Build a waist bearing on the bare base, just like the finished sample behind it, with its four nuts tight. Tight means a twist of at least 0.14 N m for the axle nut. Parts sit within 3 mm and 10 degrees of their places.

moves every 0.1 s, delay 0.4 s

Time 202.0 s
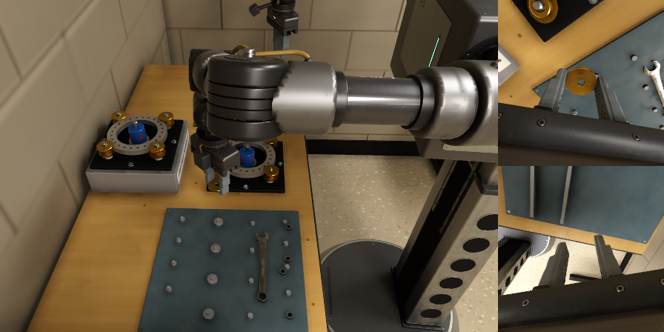C543 R530647532500600500459500591035e568558575 L487665411500600500568500426039e504571360

L501502522
L501506519
L501512514
L500514508
L500510503e501504505
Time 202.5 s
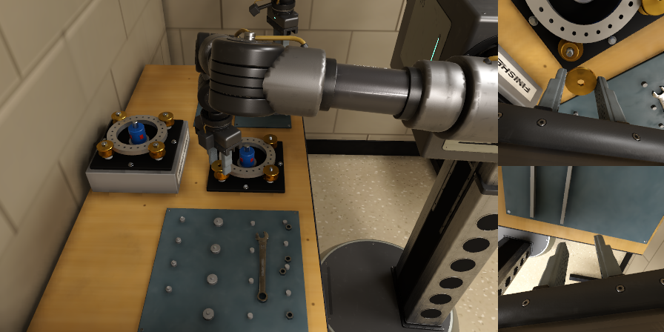C543 R530647532500600500459500591035e568558575 L488666426500600500568500426039e504573374

hold
hold
hold
hold
hold
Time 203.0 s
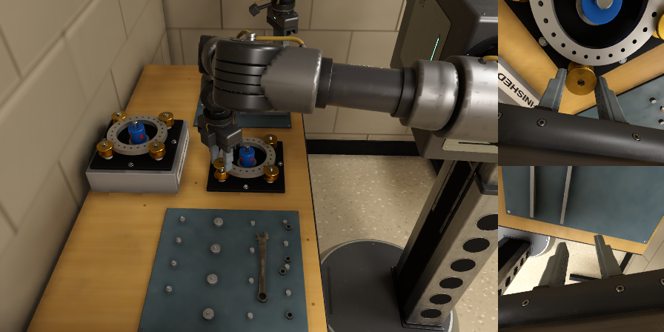C543 R530647532500600500459500591035e569559575 L488671432499600500568500427039e505576379

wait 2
L500501500
hold
L500501500
L500501499
L500502499
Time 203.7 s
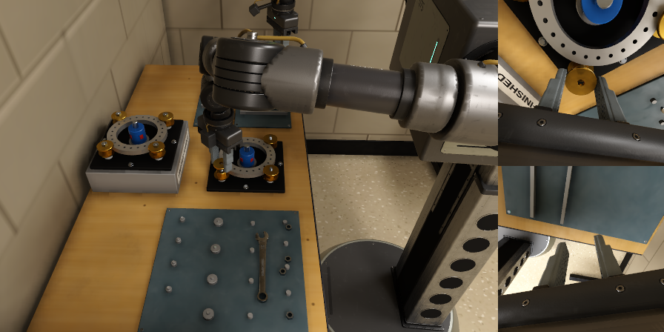C543 R530647532500600499459500591035e569559575 L488671432499600500568500426039e505576379

hold
L500501500
L500502500
L500502500
L500502500
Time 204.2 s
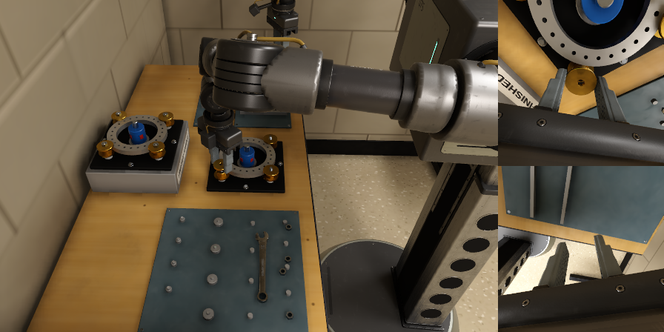C543 R530647532500600499459500591035e569559575 L488672431499600500568500426039e505576379

L500502500
L501503500
L501503500
L500503500
L500502500
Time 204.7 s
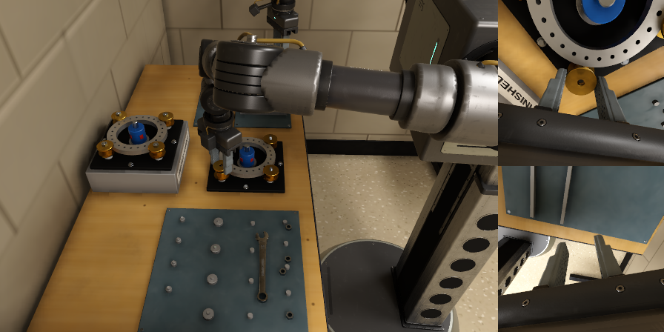C543 R530647532500600499459500591035e569559575 L488673431499600500568500426039e505577379

L500502500
L500502500
L500502500
L500502500
hold
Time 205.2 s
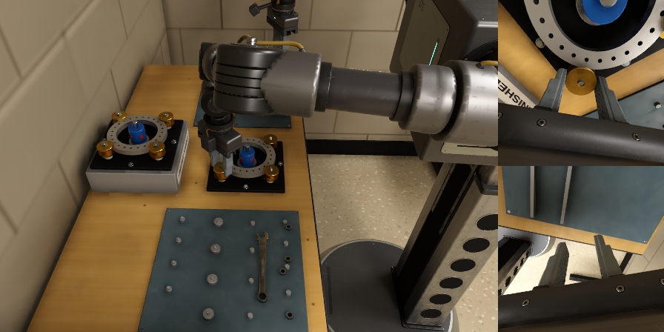C543 R530647532500600499459500591035e569559575 L488674431499600500568500426039e505578379

L500501500
L500501500
L500502500
hold
L500502500
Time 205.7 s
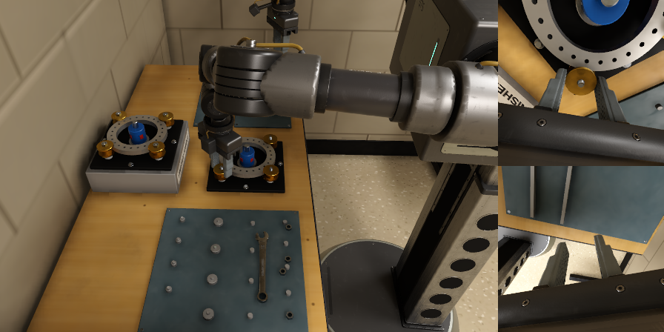C543 R530647532500600499459500591035e569559575 L488675431499600500568500426039e505579379

L500503500
L500500500
hold
hold
hold
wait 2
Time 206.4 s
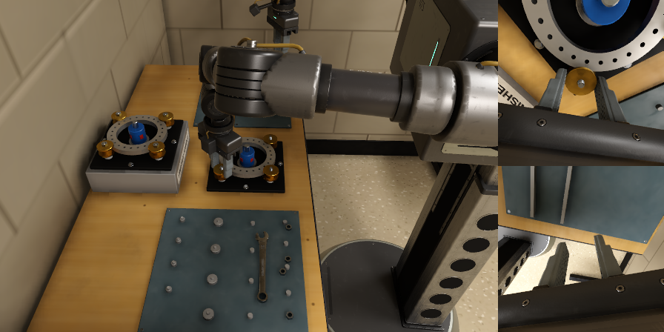C543 R530647532500600499459500591035e569559575 L488676432499600500568500426039e505579379

L500500500500500500514
L500500500500500500510
hold
hold
hold
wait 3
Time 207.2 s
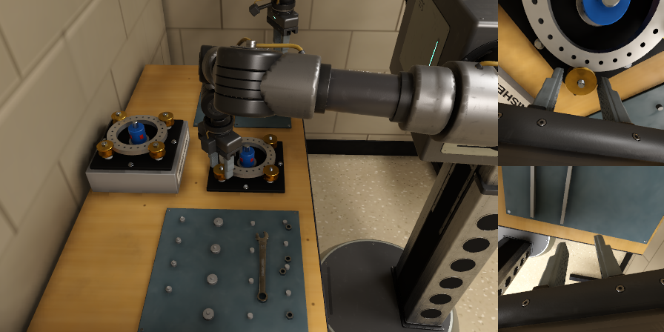C543 R530647532500600499459500591035e569559575 L488676432499600500568500426049e505579379

L500494500
L500488500
L500484500
L501484498
L501484496
L502485494
L505489489
L507493484500499500500
